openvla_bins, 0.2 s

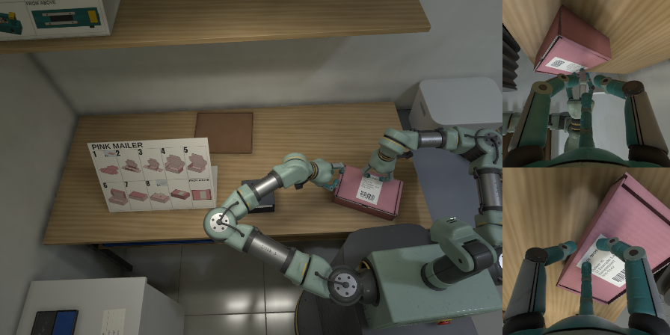R 469 23 1249, 8 45 89, -36 85 -39, 37, tips 0 -26 147, 26 11 147, -22 13 146. L 299 27 1172, 70 10 70, -60 -45 66, 27, tips 0 22 147, 19 -11 147, -19 -11 147. Base. Camera 1192, -4 -50 -86

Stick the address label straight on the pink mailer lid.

120 135 125 128 128 128 62 128 128 128 127 127 128 128 128 128 128 128 128 128 128 128 50 128 128 128 128 128 128 128 128 128 128 128 128
